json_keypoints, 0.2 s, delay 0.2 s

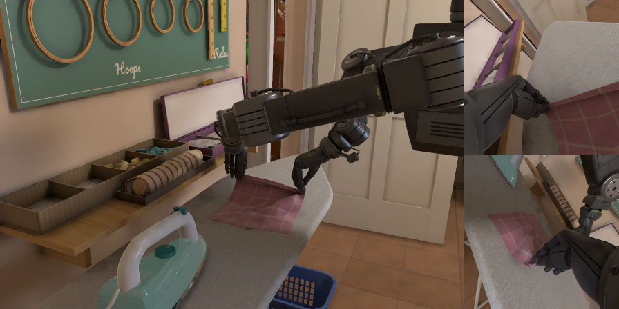R 384 -70 949, 18 -5 -98, 85 52 13, 0, tips 10 41 104, 19 40 105, 5 45 108, -10 39 103, -23 39 92. L 573 -59 950, -4 6 -100, -40 91 7, 0, tips 12 -36 105, 19 -42 105, 3 -39 106, -11 -38 103, -24 -40 92. Base. Camera 37 911 1366, 48 -82 -30, -87 -50 0
{"right": {"points": [362.0, -64.7, 1066.4, 375.5, -75.6, 947.2, 392.4, -65.3, 949.8], "thumb": [10.2, 41.4, 103.8], "index": [19.2, 40.1, 104.8], "middle": [4.8, 45.3, 108.3], "ring": [-10.5, 38.6, 102.5], "little": [-23.1, 39.5, 92.0]}, "left": {"points": [578.3, -65.7, 1069.4, 569.1, -49.6, 950.4, 577.1, -67.9, 949.0], "thumb": [11.9, -36.3, 104.8], "index": [18.6, -41.8, 105.4], "middle": [2.5, -39.2, 105.8], "ring": [-10.6, -38.3, 102.5], "little": [-23.6, -39.6, 92.0]}, "base": [0.0, 0.0, 0.000]}

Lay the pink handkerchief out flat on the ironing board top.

{"right": {"points": [368.3, -99.6, 1033.5, 378.4, -113.6, 914.3, 395.9, -104.2, 916.4], "thumb": [15.4, 61.8, 94.0], "index": [15.9, 26.3, 98.3], "middle": [4.1, 33.1, 101.6], "little": [-23.1, 39.5, 91.9]}, "left": {"points": [581.7, -110.8, 1038.1, 571.7, -89.1, 920.1, 579.4, -107.4, 917.8], "thumb": [15.5, -60.0, 93.5], "index": [16.0, -27.6, 98.8], "middle": [4.1, -31.9, 101.7], "little": [-23.6, -39.5, 92.0]}}
